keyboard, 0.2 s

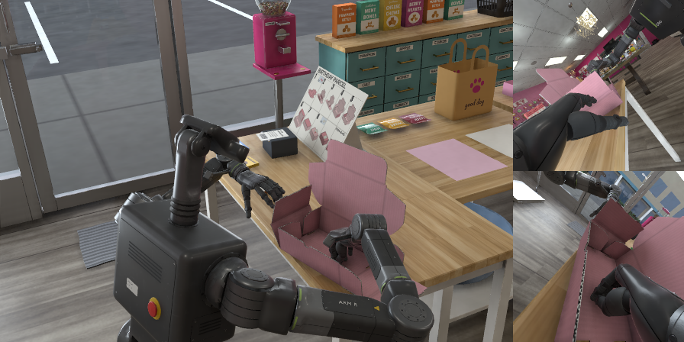R 176 962 1330, -4 99 11, -38 -12 92, 0, tips 12 49 121, 21 47 124, 4 51 124, -12 51 121, -28 53 109. L -28 926 1575, 36 83 -44, -52 56 64, 69, tips 64 -32 119, 22 -115 120, 4 -118 124, -14 -123 115, -35 -115 94. Base. Camera 1738, -2 45 89, 100 5 0

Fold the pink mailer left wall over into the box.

L> z27 thumb -9 3 -1 index 0 4 2 middle 0 2 0 ring 0 5 2 little 2 2 2
